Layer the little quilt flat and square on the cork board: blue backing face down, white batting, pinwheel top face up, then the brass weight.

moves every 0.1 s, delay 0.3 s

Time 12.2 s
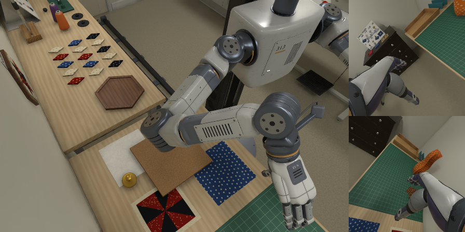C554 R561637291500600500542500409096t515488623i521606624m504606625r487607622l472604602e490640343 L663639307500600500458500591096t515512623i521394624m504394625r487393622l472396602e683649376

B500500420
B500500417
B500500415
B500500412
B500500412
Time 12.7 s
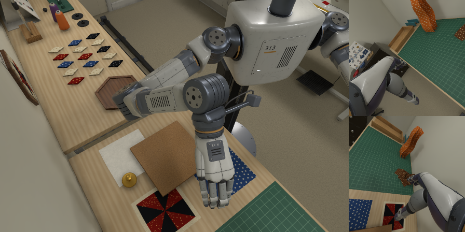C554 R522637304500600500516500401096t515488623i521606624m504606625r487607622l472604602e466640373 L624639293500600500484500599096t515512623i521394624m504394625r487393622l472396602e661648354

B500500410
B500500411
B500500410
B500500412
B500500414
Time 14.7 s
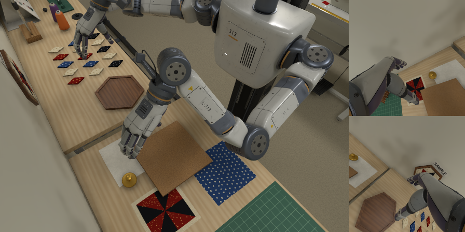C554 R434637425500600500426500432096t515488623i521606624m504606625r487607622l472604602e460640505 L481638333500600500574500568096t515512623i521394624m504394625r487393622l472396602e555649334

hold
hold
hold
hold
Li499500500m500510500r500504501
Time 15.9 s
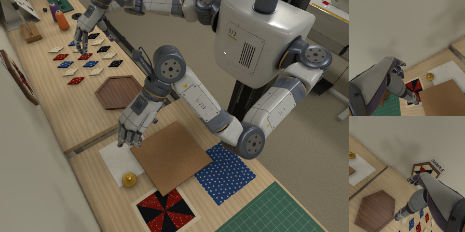C554 R434637426500600500426500433096t515488623i521606624m504606625r487607622l472604602e460640506 L480638334500600500574500567073t515512623i516395624m505454589r489457588l478454594e555649334

Lr500500498l501500498
Lm500500498l501500498
Lr500500498
Ri498500500m500488501r500494501l500499500 Lr500500498
Ri496500500m500457488r500467498l501482507 Ll500499499
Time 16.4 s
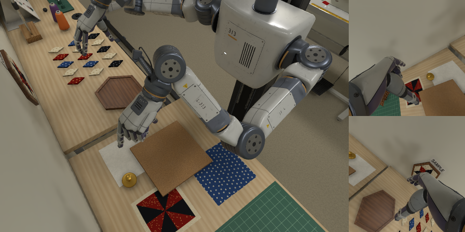C554 R434637426500600500426500433096t515488623i521606624m504606625r487607622l472604602e460640506 L480638334500600500574500567072t515512623i515395624m506456574r490460569l479462561e555649334

Ri495500500m502442464r502439474l505451500
Rm502459455r502447453l507439474 Lr500499499
Ri498500500m502483468r504473453l505459454
Rl503487461
Rm500498493r500499492l500500482
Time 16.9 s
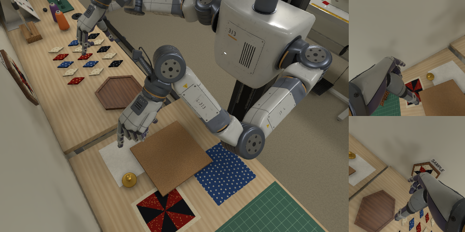C554 R434637426500600500426500433073t515488623i516604624m505547591r489545595l476552600e460640506 L480638334500600500574500567072t515512623i515395624m506457574r490460567l479461559e555649334

Rr500500495l501501494
Rm500500497r500500498
Rr500500498
hold
hold
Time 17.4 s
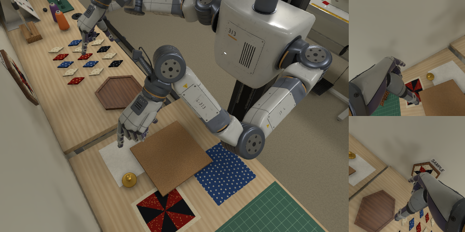C554 R434637426500600500426500433072t515488623i515606624m506543574r490540567l479539560e460640506 L480638334500600500574500567072t515512623i515395624m506457574r490460566l479461559e555649334

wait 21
R501500499t500501500i500499500 L501500500t500499501i500502501
R506501495499500499500t500512502i500489502 L506501499501501501500t500488502i500517502
R514502490498500498500t500513501i500487501 L512502497502502502500t500488501e512505490
R523505484497500497500t500514501i500485501 L521504495504504502500t500487501i500512500e521507482
R530506479496499497500t500511500i500488500 L527504494505505503500i500509499e528507478
R534508476496499496500t500511500i500488500 L530506493505505503500i500511500e533509477
R535507475495499496500t500512500i500489500 L529506493505505504500t500497498i500512500e535508478
R535508476496500495500t500510500i500488500 L529508493505505503500t500493499i500511500e536509479
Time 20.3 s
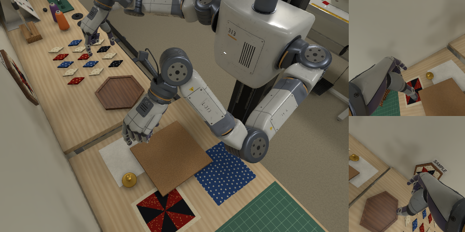C554 R442639420503600496426500433045t515505625i515587626m506543574r490540567l479539560e459642503 L487640332497600504577499564046t515496626i515414625m506457574r490460566l479461559e562651328

R534508478496500496500t500509500i500495500e496500488 L529509493505505503500t500490500i500505500e538508481
R534510478496499496500t500503500i500498500 L529508494505505503500t500489500i500503500e539506482
R534511478496499496500t501508498i501489498m500500499r500501498l500500499 L528508495505505503500t500489500i500502500e540504483
R535511478496499496500t500503500i500497500m501500500r500501499l500499500e496507479 L529508497504504503500t500499499i500505499e541503485
R533510478497500497500t501513497i501488497m500500499r500500498l500500499 L528509496504504502500t501487497i502517496m500500498r500500498l500500499e543501487
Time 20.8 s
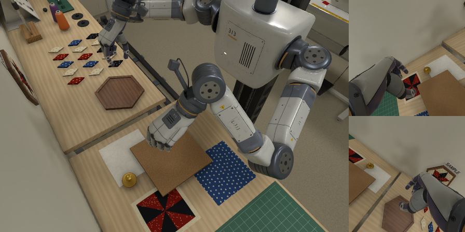C554 R458642410509599490426500432025t515519625i515574626m506543574r490540567l479539560e458644496 L500643330492599511582500558031t515488625i515427625m506457574r490460566l479461559e580655318

R533510478497500497500t499499500i499502500m500500501r500500501l500500501 L529509496504504502500t500496499i500504499m500499500r500500499l500501500e543500489
R534511479t499497501i499504501r500500501e496503475 L528509496503503502500t501483497i502512497m500500499r500500498l500500499
R535512479498500498500e496498476 L528510497503503501500t499502501i499490502m500500501r500500501l500500501
R534511479498500498500 L527510497502502501500t499505502m500500501
R534511480i500501500e498499472 L527511497502502501500
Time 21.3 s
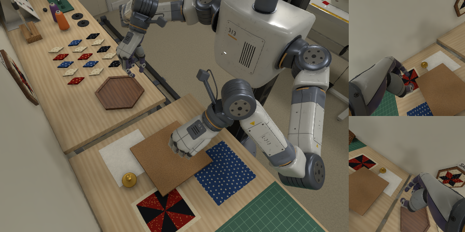C554 R475647399515598484427500432013t516526623i516566624m506543574r490540566l479539559e456647485 L514647328489598519586500552013t516475623i516438624m506456573r490460565l479461559e600657312

R533512481499499499500e499494472 L528512498
R534512482 L528512499
R534514482e500493468 L528512500
R535514482e502490465 L527512500e537502504
R535514481e503485465 L527514500
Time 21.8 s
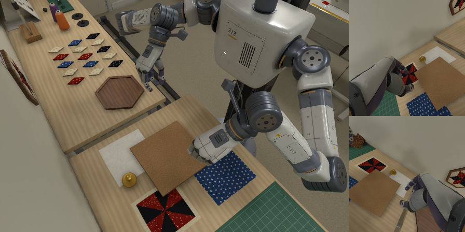C554 R493654388517597482427500431020t515522625i515571625m506543575r490540567l479539560e455644471 L528653327488597522587500549020t515478625i516429625m506456574r490460566l478461560e616661313

R535513482e505486464 L527515500
R535515483e506486464 L528517501
R534516484e509488463 L528516501
R535517484e512485462 L527517502
R536517485e515486461 L527518502
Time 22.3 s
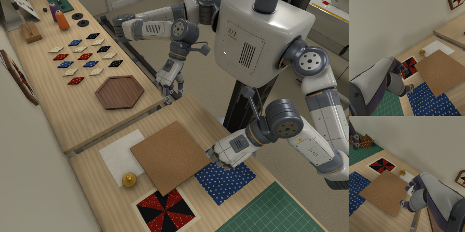C554 R510661379517597482427500431020t515522625i515571625m506543575r490540567l479539560e457639454 L542660327488597521587500549020t515478625i516429625m506456574r490460566l478461560e635662316

R536517485e516491461 L527519502e545489519
R536519485e518491462 L528519502
R534519485 L527519502
R535519485e522484462 L527519503
R535520486 L527520504
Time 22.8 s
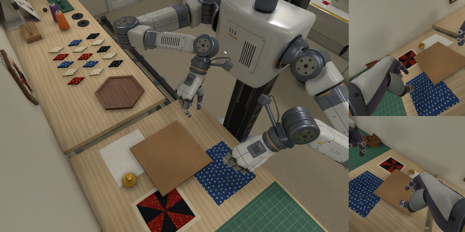C554 R528669372517597482427500431020t515522625i515571625m506543575r490540567l479539560e464633435 L555669328488597522587500549020t515478625i516429625m506456574r490460566l478461560e657658324

R532519488 L526519504
R528518491e522506474 L523518504
R521513493 L517513502
R515509495 L511510502
R508504497 L506505501
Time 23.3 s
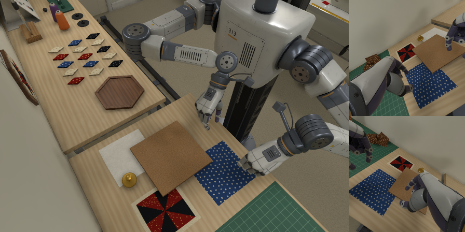C554 R544679365517597482427500431020t515522625i515571625m506543575r490540567l479539560e475631419 L568678330487597522587500549020t515478625i516429625m506456574r490460566l478461560e668670340

R503502499
hold
hold
hold
R503506500 L502506501
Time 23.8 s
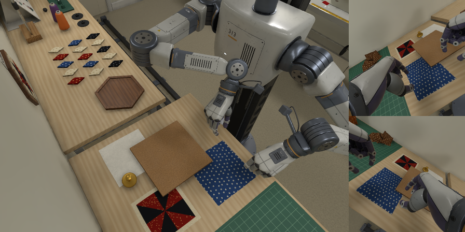C554 R548681364517597482427500431020t515522625i515571625m506543575r490540567l479539560e479632415 L571680330488597522587500549020t515478625i516429625m506456574r490460566l478461560e669674344

R506513500 L505513502
R510523501e508520494 L508523503
R511529502e510536496 L509529503
R510533502e510549501 L509533503
R508533501e510553506 L508534503
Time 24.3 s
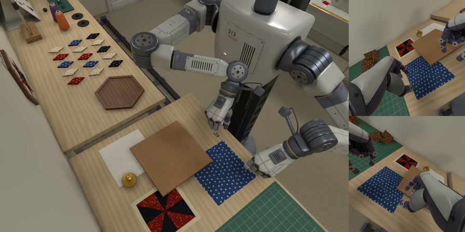C554 R550687364517597482427500431020t515522625i515571625m506543575r490540567l479539560e480635413 L573686331488597522587500549020t515478625i516429625m506456574r490460566l478461560e670677349

R506534501e510553510 L506535502
R505533502e508542510 L504535502
R503530502 L503531502
R502526502 L502527501
R501520501 L501520501
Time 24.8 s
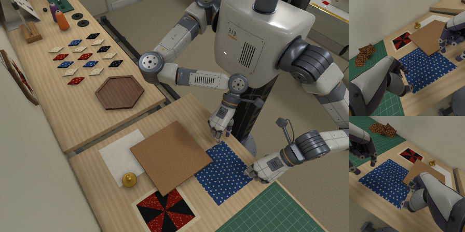C554 R554703365517597482427500431020t515522625i515571625m506543575r490540567l479539560e485659416 L576703332488597522587500549020t515478625i516429625m506456574r490460566l478461560e674684364

R500514501 L500514501
R499507500 L500507501
hold
R500500500
L500500500
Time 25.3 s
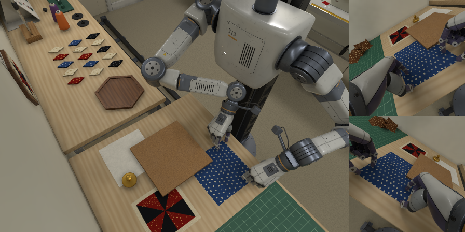C554 R554711365517597482427500431020t515522625i515571625m506543575r490540567l479539560e485663418 L576711333488597522587500549020t515478625i516429625m506456574r490460566l478461560e674685370

hold
R500501500 L500501500
R500502499 L500502499
R500504498499500501500 L500503499
R500505498 L500503499
R500505499 L500504500500500501500
R500504499 L500504500
R499504500500500501500
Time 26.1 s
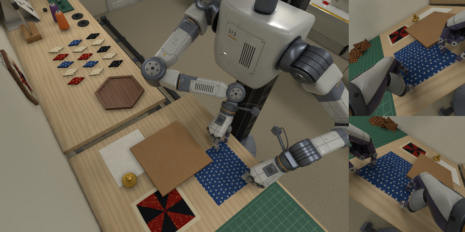C554 R554712365516597481427499431020t515522625i515571625m506543575r490540567l479539560e486663418 L576712333488597522587500549020t515478625i516429625m506456574r490460566l478461560e674686370

hold
hold
hold
R497503496t500506500i500495500 L496502498t500493500i499504500
R494503494e498493499 L493502496
R493503493i500495500e497489497 L492502495i500504500
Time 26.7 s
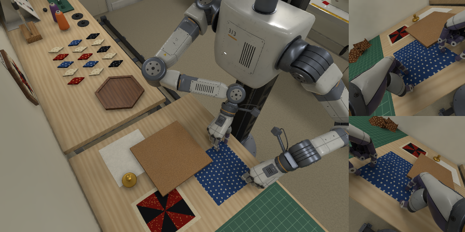C554 R554713365516597481428499431020t515523625i515571625m506543575r490540567l479539560e486663418 L576713333487597522587501549020t515478625i516429625m506456574r490460566l478461560e674686371

R494503494t500507499i500495500e497488496 L494502495t500493499i500505500
R496503496t499507499i500495500 Li500505500
Ri500495500 Lt499494500i500505500
Rt499505500i500495500 L499501499t499496500i500505500
Rt499505500i500495500 L499501499499500500500t499495500i500505500
